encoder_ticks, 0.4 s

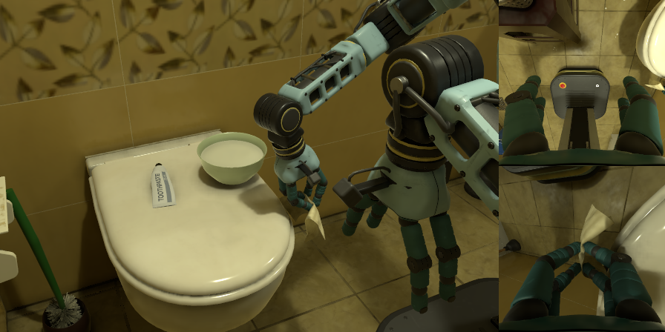R joints -26 53 -4 106 52 -91 15, 227 -400 20, -34 0 -94, 94 0 -34, 0, tips 18 -7 132, 19 9 132, -19 7 132, -19 -8 132. L joints 50 12 -65 111 56 -115 173, 348 -12 232, 0 0 -100, 0 -100 0, 112, tips 19 66 131, 19 -66 131, -19 -66 131, -19 66 131. Torso joints 443. Camera 677 314 629, -34 -77 -54, -91 41 0
1755,2654,2007,3251,2640,1013,2213,0,18,-7,132,19,9,132,-19,7,132,-19,-8,132,2620,2180,1313,3313,2685,738,4012,112,19,66,131,19,-66,131,-19,-66,131,-19,66,131,443

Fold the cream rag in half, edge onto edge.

1757,2654,2004,3250,2639,1014,2213,0,18,7,125,19,-11,123,-19,-12,123,-19,12,122,2620,2180,1313,3312,2685,738,4012,112,19,66,131,19,-66,131,-19,-66,131,-19,66,131,443
